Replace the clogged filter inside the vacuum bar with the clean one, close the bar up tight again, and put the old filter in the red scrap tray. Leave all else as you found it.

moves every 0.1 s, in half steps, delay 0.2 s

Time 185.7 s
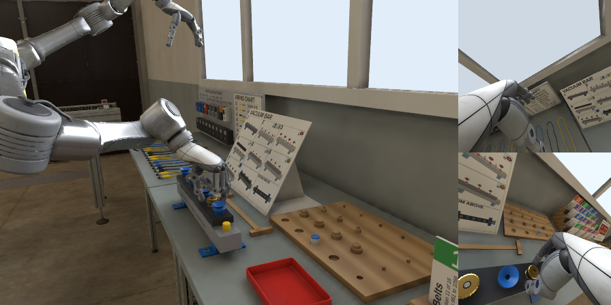C515 R483583455500600501592500460021t514525634i517577636m507547580r489543571e415527387 L460479588501600502415502447104t509510633i525388635m506387635r489387631e365450619

hold
Rt500501500i499499500
Rt501504500i500495500
Rt501505500i500494500
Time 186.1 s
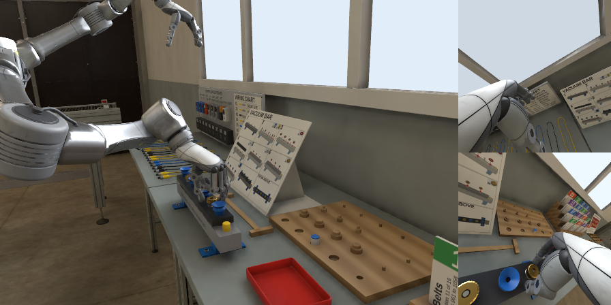C515 R483583455500600501590501457021t514525634i516577636m507547580r489543571e415528387 L459479588501600502415502447104t509510633i525388635m506387635r489387631e365450619

Ri500494500
Rt501504500i500494500
Rt501504500i500499499
hold
Rt500502499i501493498
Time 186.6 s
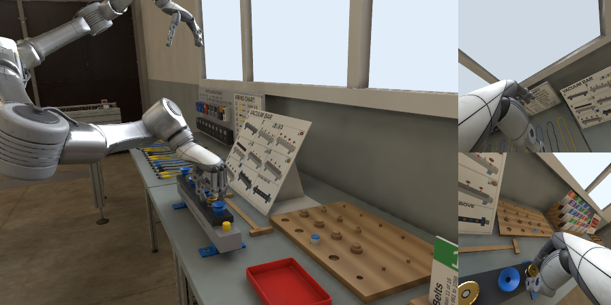C515 R483583455500600501591501458012t515531634i516572636m507547580r489543571e415527387 L459479588501600502415502447104t509510633i525388635m506387635r489387631e365450619

Rt500505498i501488498m500500498r500500498
Rt501509497i502484497m500500496r500500497
Rt501510497r500500497
R496496501500492500500t501510497m500500497r500500497
R497496502500478500500t501510497m500500497r500500497
R496498501500460500500t501510498m500500497r500500497e486456476
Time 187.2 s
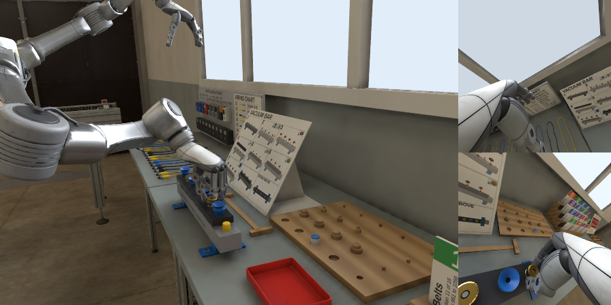C515 R483583455500600501591501458011t515532634i516570636m507547576r489543568e415527387 L459479588501600502415502447104t509510633i525388635m506387635r489387631e365450619

R496496501500444500500t501510498m500500497r500501497
R496496501500430500500t501511497i502487496m500500497r500501497
R496498501500420500500t501511497m500500497r500501497
R496498501503412501500t501511497m500500497r500501497
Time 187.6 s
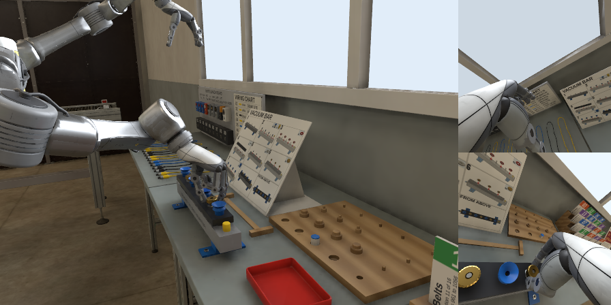C515 R483583455499600500599501488011t515531634i516570636m507547573r489544564e411516381 L459479588501600502415502447104t509510633i525388635m506387635r489387631e365450619

R496498501503408501500t501511497m500500497
R496498501503412501500t501511498m500501498r500501499
R494498502503422501500t501511498m500501498r500502499
R496498501503432501500t501511498
